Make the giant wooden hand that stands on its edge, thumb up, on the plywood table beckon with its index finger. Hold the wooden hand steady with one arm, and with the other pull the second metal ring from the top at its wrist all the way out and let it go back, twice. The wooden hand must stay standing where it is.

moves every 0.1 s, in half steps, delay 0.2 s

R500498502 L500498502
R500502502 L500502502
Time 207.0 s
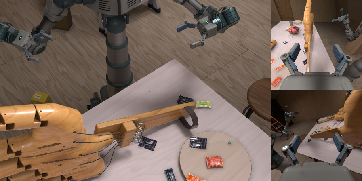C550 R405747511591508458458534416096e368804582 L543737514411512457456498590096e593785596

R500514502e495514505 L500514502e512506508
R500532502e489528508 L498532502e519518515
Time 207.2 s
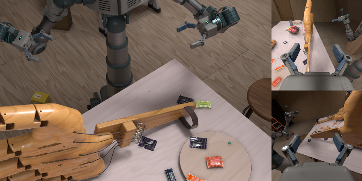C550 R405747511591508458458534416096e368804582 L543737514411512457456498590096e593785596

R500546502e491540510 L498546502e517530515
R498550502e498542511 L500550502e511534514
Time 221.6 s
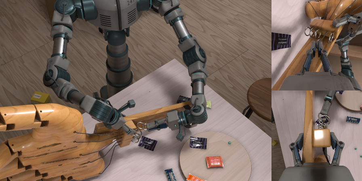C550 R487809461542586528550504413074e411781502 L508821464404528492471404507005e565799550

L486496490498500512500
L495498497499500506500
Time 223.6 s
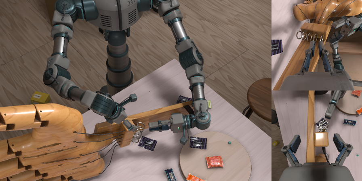C550 R489799462542586528550504413096e411777501 L512814462401511493488401507012e561797546

R489442553e471478497 L518402521500500500540
R485448557 L514404520500500502540
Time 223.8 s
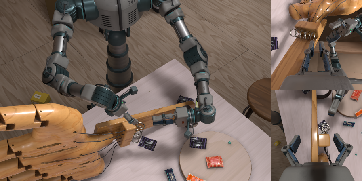C550 R490793466542586527549504413096e410775501 L515804463401511493488401508021e566796548

R483452558e471482499 L511404518500502502540
R485452555e469472499 L509406519500502502528
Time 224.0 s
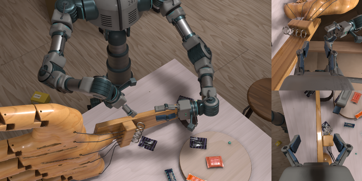C550 R488787472542587527549503413096e407773501 L517794465401512493488401508059e571794550

R486460547e476476500 L509422517
R490472536 L506444513
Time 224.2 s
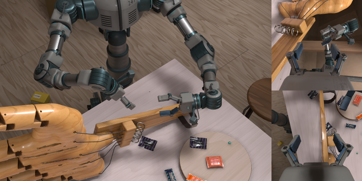C550 R487782478542587527549503413096e403771501 L519784467401511493488401508091e574792551

R495484521 L503468506
L498486502
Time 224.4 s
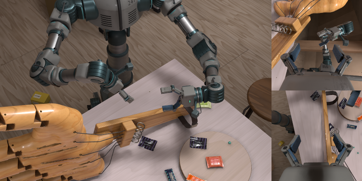C550 R485778482542587527549503413096e399768501 L520777469401511493488401508096e577789551

R498496502 L498496502
hold
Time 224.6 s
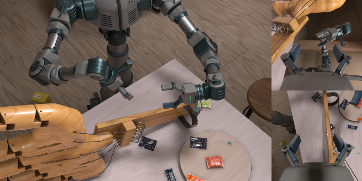C550 R485777484542586527549503413096e398768501 L520774469401511493489401508096e578788551

hold
R498498502
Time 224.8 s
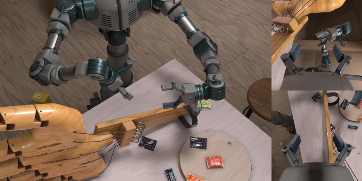C550 R485777484542586528549504413096e398768501 L520774469401511493489401508096e578788551

hold
L500500498
hold
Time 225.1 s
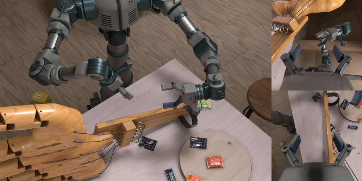C550 R485777484542586528549504413096e398768501 L520774469401511493489401508096e578788551

R500498502
hold
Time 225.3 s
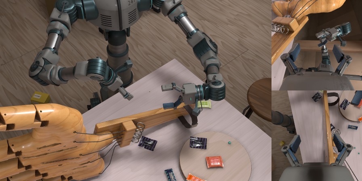C550 R485777484542586528549504413096e398768501 L520775468401511493489401508096e577788551

hold
R498498502
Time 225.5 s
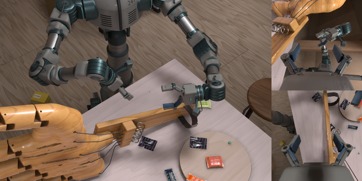C550 R485778484542586528549504413096e398768501 L520775468401511493489401508096e577788551

hold
hold
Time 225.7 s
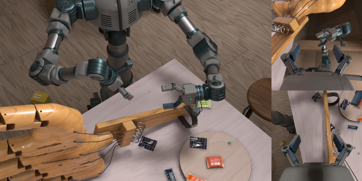C550 R485778484542586528549504413096e399768501 L520775468401511493489401508096e577788551

hold
hold
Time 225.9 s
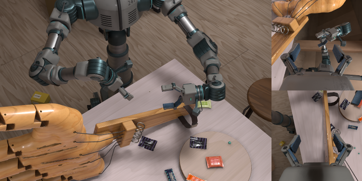C550 R485778484542586528549504413096e398768501 L520775468401511493489401508096e577788551

hold
hold
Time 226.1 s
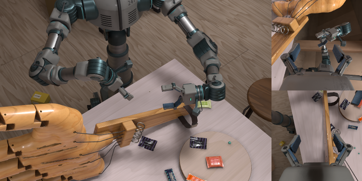C550 R485778484542586528549504413096e398768501 L520775468401511493489401508096e577788551

done
